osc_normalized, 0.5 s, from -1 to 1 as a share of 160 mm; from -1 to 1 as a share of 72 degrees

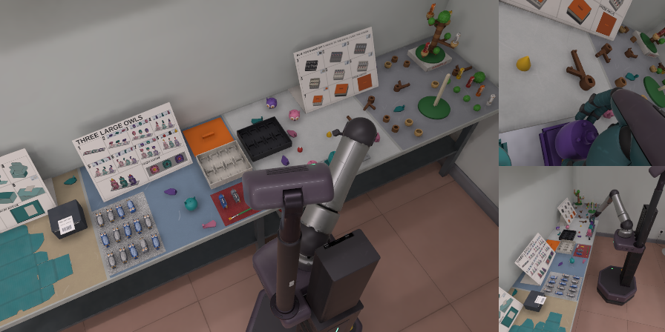R 455 -481 64, -3 -2 -100, 72 -69 -1, 51, tips 16 13 124, 24 78 125, 5 79 125, -10 43 56, -22 42 51. Base. Camera -399 366 1526, 54 -22 -81, -43 -90 -5

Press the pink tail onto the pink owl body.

[0.003, 0.006, 0.113, -0.001, 0.004, 0.000, -0.54, -0.007, -0.037, 0.001, 0.000, 0.051, 0.000, 0.007, 0.044, 0.000, 0.001, -0.017, 0.044, 0.006, -0.019, 0.044, 0.000, 0.000, 0.000]
